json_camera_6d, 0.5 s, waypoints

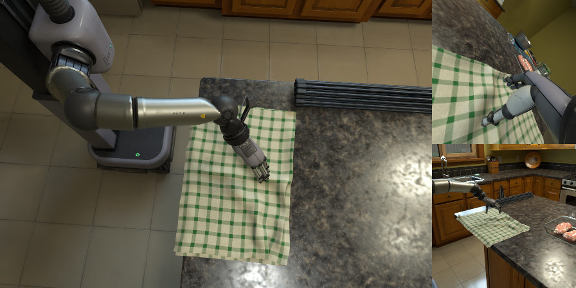R 104 51 817, 9 40 91, 63 68 -36, 81, tips 13 -9 104, 18 87 105, 3 88 105, -10 88 102. Camera 1767, 0 -33 -95
{"arm": {"position": [0.104, 0.051, 0.817], "rotation": [0.769, -0.612, 0.186, 0.633, 0.684, -0.363], "gripper": 0.081, "thumb": [0.013, -0.009, 0.104], "index": [0.018, 0.087, 0.105], "middle": [0.003, 0.088, 0.105], "ring": [-0.010, 0.088, 0.102]}}

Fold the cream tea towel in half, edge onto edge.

{"arm": {"position": [0.136, 0.102, 0.841], "rotation": [0.754, -0.633, 0.177, 0.655, 0.702, -0.278], "gripper": 0.081, "thumb": [0.013, -0.008, 0.104], "index": [0.018, 0.088, 0.105], "middle": [0.003, 0.087, 0.105], "ring": [-0.010, 0.088, 0.102]}}
